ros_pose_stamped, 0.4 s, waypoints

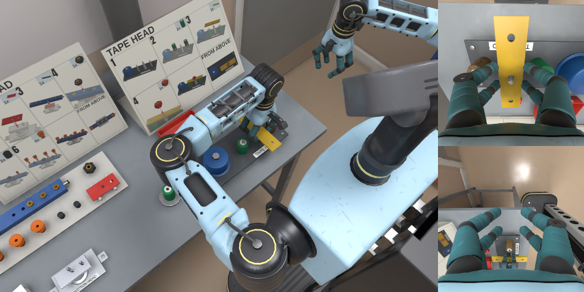R 363 -353 1031, 0 0 -100, -100 1 0, 30, tips 19 -23 131, 19 23 131, -19 23 131, -19 -23 131. L 374 -82 936, -1 0 -100, 0 100 0, 34, tips 19 25 130, 19 -25 131, -19 -25 131, -19 25 131. Base. Camera 14 370 1816, 39 -32 -87, -64 -77 0
right_pose: {position: {x: 0.3629, y: -0.3531, z: 1.0309}, orientation: {x: -0.704, y: 0.710, z: 0.002, w: 0.001}}
right_gripper: {position: 0.0302}
right_thumb: {thumb_x: 0.0186, thumb_y: -0.0230, thumb_z: 0.1313}
right_index: {index_x: 0.0186, index_y: 0.0234, index_z: 0.1314}
right_middle: {middle_x: -0.0186, middle_y: 0.0234, middle_z: 0.1314}
right_ring: {ring_x: -0.0186, ring_y: -0.0234, ring_z: 0.1314}
left_pose: {position: {x: 0.3736, y: -0.0823, z: 0.9363}, orientation: {x: 0.000, y: -1.000, z: -0.001, w: 0.005}}
left_gripper: {position: 0.0341}
left_thumb: {thumb_x: 0.0187, thumb_y: 0.0250, thumb_z: 0.1304}
left_index: {index_x: 0.0186, index_y: -0.0253, index_z: 0.1308}
left_middle: {middle_x: -0.0186, middle_y: -0.0252, middle_z: 0.1309}
left_ring: {ring_x: -0.0186, ring_y: 0.0251, ring_z: 0.1308}
base: {forward: 0.0000, left: 0.0000, turn_left: 0.000}

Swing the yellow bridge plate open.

right_pose: {position: {x: 0.3646, y: -0.3164, z: 1.0269}, orientation: {x: -0.704, y: 0.710, z: 0.002, w: 0.000}}
right_gripper: {position: 0.0301}
right_thumb: {thumb_x: 0.0186, thumb_y: -0.0232, thumb_z: 0.1313}
right_index: {index_x: 0.0186, index_y: 0.0233, index_z: 0.1314}
right_middle: {middle_x: -0.0186, middle_y: 0.0233, middle_z: 0.1314}
right_ring: {ring_x: -0.0186, ring_y: -0.0233, ring_z: 0.1315}
left_pose: {position: {x: 0.3742, y: -0.0823, z: 0.9468}, orientation: {x: 0.000, y: -1.000, z: -0.001, w: 0.005}}
left_gripper: {position: 0.0359}
left_thumb: {thumb_x: 0.0188, thumb_y: 0.0271, thumb_z: 0.1304}
left_index: {index_x: 0.0186, index_y: -0.0274, index_z: 0.1308}
left_middle: {middle_x: -0.0186, middle_y: -0.0273, middle_z: 0.1310}
left_ring: {ring_x: -0.0186, ring_y: 0.0272, ring_z: 0.1308}
